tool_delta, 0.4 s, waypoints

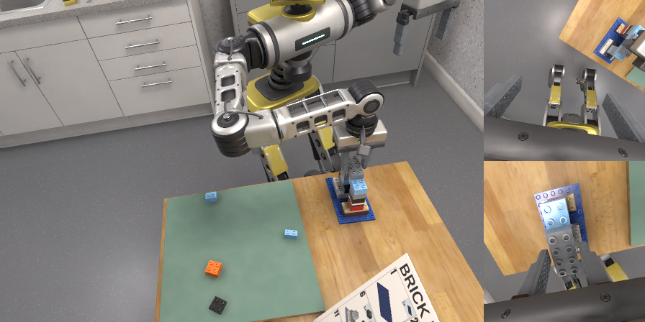R 202 679 600, 0 100 0, -100 0 -7, 39. L 354 437 744, 0 100 0, -92 0 -40, 110. Base. Camera 823, -9 72 69, 99 13 0

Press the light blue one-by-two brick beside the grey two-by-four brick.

R523541467500500500507 L500500500500500499500 B500500500
